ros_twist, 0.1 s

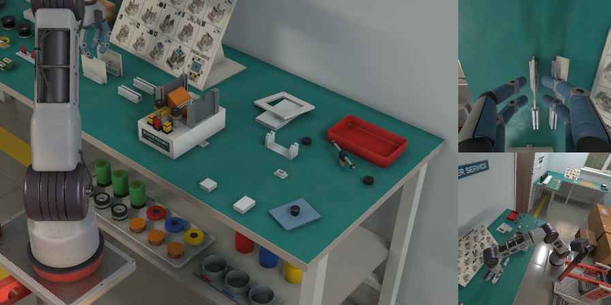R 782 418 95, 0 0 -100, 100 -2 0, 23, tips 18 -19 147, 18 19 147, -18 19 147, -18 -20 147. Base. Camera -389 -1053 1100, 62 51 -59, 64 -76 2

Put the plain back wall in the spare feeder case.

twist: {linear: {x: -0.010, y: 0.002, z: -0.032}, angular: {x: 0.00, y: 0.00, z: 0.00}}
gripper: {position: 0.021}
thumb: {thumb_x: 0.000, thumb_y: 0.000, thumb_z: 0.000}
index: {index_x: 0.000, index_y: 0.000, index_z: 0.000}
middle: {middle_x: 0.000, middle_y: 0.000, middle_z: 0.000}
ring: {ring_x: 0.000, ring_y: 0.000, ring_z: 0.000}
cmd_vel: {linear: {x: 0.000, y: 0.000}, angular: {z: 0.00}}
